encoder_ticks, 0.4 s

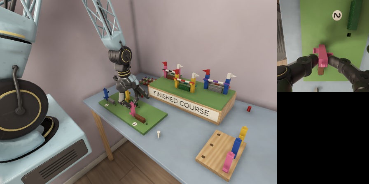R joints -18 27 -6 138 9 12 5, 494 93 108, 6 0 -100, 100 -1 6, 17, tips 0 -21 175, 30 95 176, 0 19 177, -30 102 174. Torso joints 500. Base. Camera 114 -432 544, 56 66 -50, 72 -69 -12
1847,2353,1983,3616,2148,2189,2100,17,0,-21,175,30,95,176,0,19,177,-30,102,174,500,0,0,2048

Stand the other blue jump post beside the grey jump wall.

1872,2297,1974,3616,2126,2243,2070,30,0,-28,175,30,119,162,0,26,178,-30,119,162,500,0,0,2048
